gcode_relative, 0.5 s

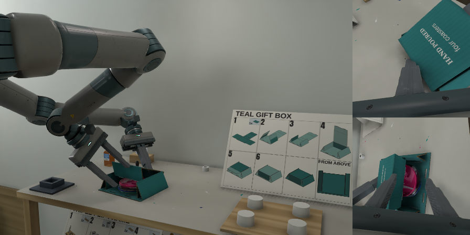R 512 21 77, 64 -23 -73, -76 -14 -63, 67. L 675 63 37, -12 -68 -72, -98 19 -2, 0. Base. Camera -81 -884 421, 68 72 -15, 73 -69 -1

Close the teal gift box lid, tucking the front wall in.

T1 G91 G1 X0.0 Y0.0 Z0.0 A0.0 B0.0 C0.0 S70.4
T2 G91 G1 X0.0 Y0.0 Z0.0 A0.0 B0.0 C0.0 S0.4
